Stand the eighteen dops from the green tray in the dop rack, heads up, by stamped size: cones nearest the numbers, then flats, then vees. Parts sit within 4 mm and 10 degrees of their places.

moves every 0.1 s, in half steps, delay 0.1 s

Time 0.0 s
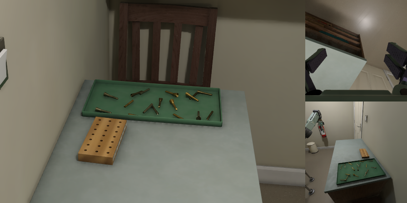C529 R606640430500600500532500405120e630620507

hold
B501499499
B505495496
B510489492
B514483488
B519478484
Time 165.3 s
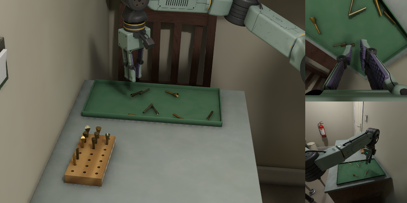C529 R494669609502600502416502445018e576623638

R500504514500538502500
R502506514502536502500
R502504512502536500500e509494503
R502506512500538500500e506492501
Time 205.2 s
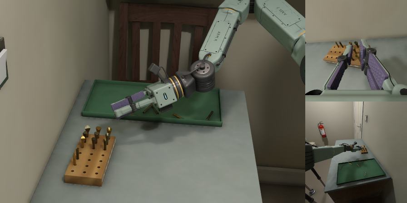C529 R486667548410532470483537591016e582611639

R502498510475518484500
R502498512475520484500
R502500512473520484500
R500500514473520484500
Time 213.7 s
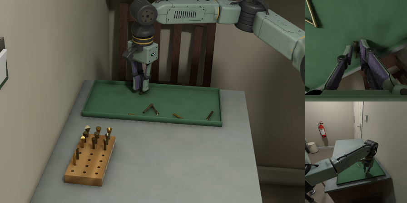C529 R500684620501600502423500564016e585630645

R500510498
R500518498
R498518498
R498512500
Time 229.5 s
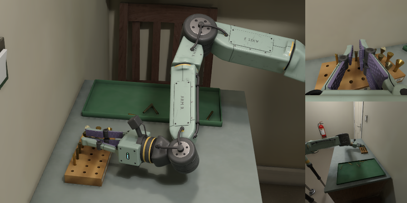C529 R469673523407510535536502593013e537624579

R504470501485492480500
R507472503480490475500
R510478511479492471500
R517486517481492469500
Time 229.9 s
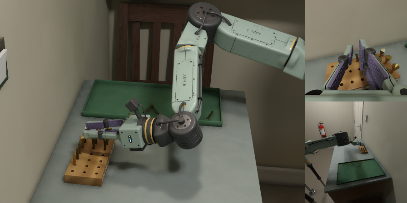C529 R471668524409530527531509595013e541618590

R523494527479492469500
R528500532477494471500
R525502528474500480500e526500561
R518500521470508489500e519510543
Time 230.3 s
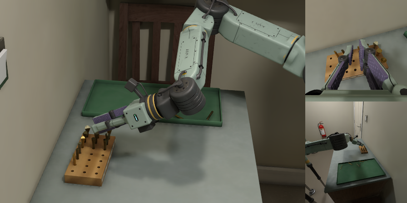C529 R476667529416552517530519593013e548616605

R513500518466514491500
R515504518468516491500
R513500518468518491500
R515498518468518491500
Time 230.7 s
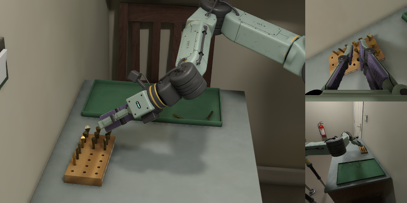C529 R479667533421560512542538582013e551621613

R515498518470518491500
R517500519470520489500
R518502521470520489500
R520500521472520488500
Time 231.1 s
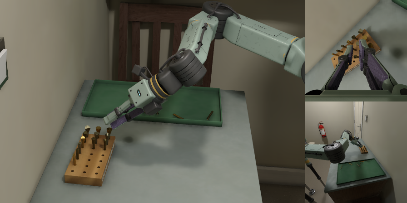C529 R483667537428569508556552565013e554627619

R520500521472522488500
R520502521474522488500e513518518
R520502523474524488500
R520500523476524488500
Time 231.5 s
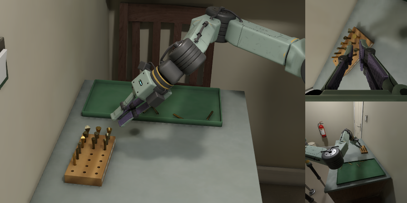C529 R487667542435576505570557542013e557632624

R520502523477524485500
R520502525477526485500
R520502525477526485500
R523500527477528485500
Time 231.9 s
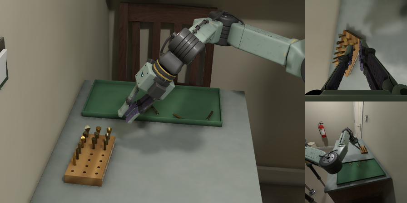C529 R492667547444583502582555518013e561637627

R520500525481528485500
R520502523481528485500
R522504525481530485500e512508510
R525502526483530485500
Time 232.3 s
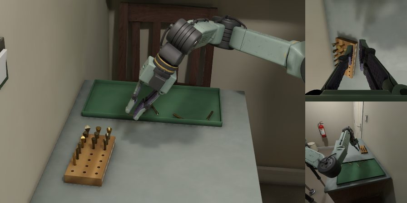C529 R497668553454589500588546492013e563641630

R524502524486530486500
R522502523486530486500e514492514
R520504525487530484500e517474517
R521500527487530484500e517482515
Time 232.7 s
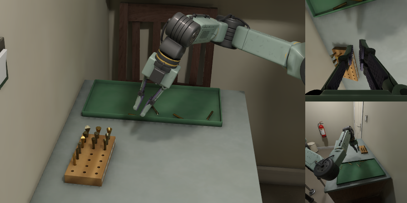C529 R502668558464593500588534467013e567639633

R522498525487532484500
R524500524490532486500e521470515
R522498525491534485500e521460515
R521496527491534485500e518476513
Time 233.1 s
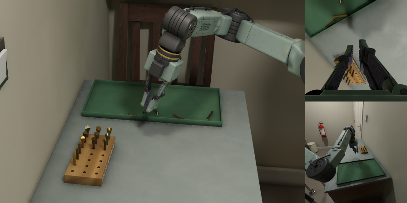C529 R507668564474597500580521444013e571634636

R522498525491532485500e520470511
R524500524494534487500e525464514
R524500524494534487500e520478511
R520498523494534487500
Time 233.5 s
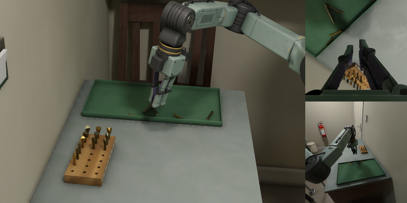C529 R512667569483599499565511425013e575629639

R520500521496534487500
R520500521498536486500e515474506
R518502521498536488500e521458507
R517502519498534490500e519468507
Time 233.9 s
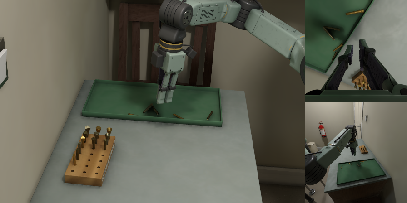C529 R516668573493600500543503410013e579624640

R517504519498536490500e515486508
R517506519498534490500e513496506
R510504513499520492500
hold
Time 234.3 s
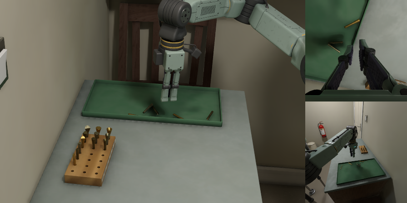C529 R519669577499600500522500403013e582622641

R500500500500500500500
hold
R502500502500502500500
R507502507500516500500
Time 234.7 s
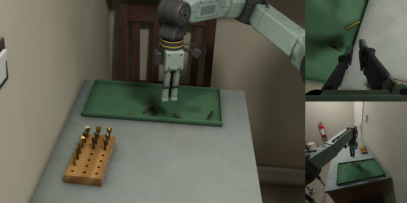C529 R519669577499600500521500402013e582622642

R512504512500530498500
R515508516500536498500
R515508518500536500500
R513508518500538500500e524490510
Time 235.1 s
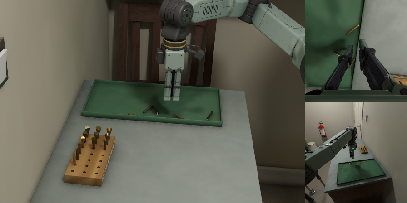C529 R522670581500600500497500400013e586622644

R510508514500538500500
R510508513500536500500
R508510513500536500500
R508512511500536500500
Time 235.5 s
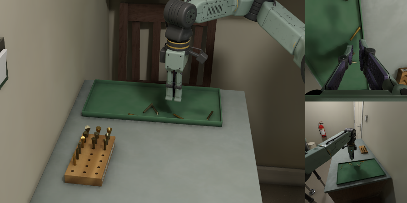C529 R524672583499600500470500405013e590621645

R508514509500538500500
R505514507500538500500e511492502
R505514505500538500500e511490502
R503514506500538500500e508494501
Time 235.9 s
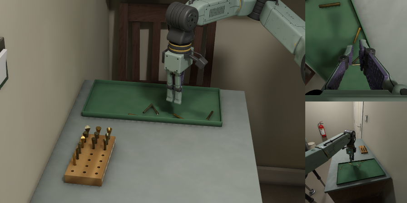C529 R526675585499600500444500417013e592620646

R501514504500536500500e504498501
R500518500500534500500e502500500
R500524498500532500500e500502500
R500532500500520500500e498510502
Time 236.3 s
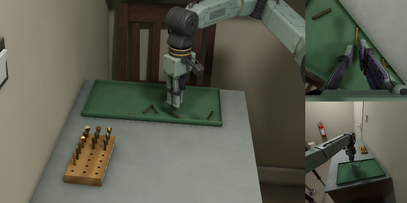C529 R526679585500600500424500435013e593620646

R500534502e499514504
R500524502e500512502
R500510500e500506500
hold
